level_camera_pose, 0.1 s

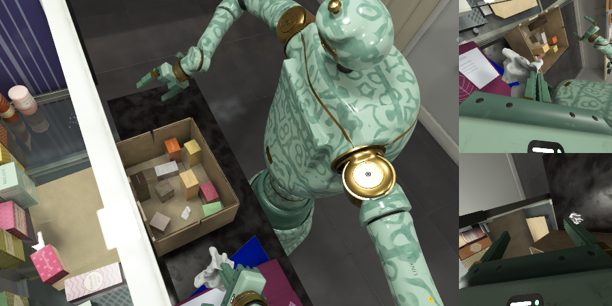R -166 929 769, -74 65 -16, 62 75 21, 110. L 77 761 139, -27 72 65, 31 -57 76, 3. Base. Camera 1171, 10 86 50, 99 -11 0
R458732442426565484562575521110 L519690285473572565531443576003 B500500500

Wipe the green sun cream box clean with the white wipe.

L520691285474571565531442576005
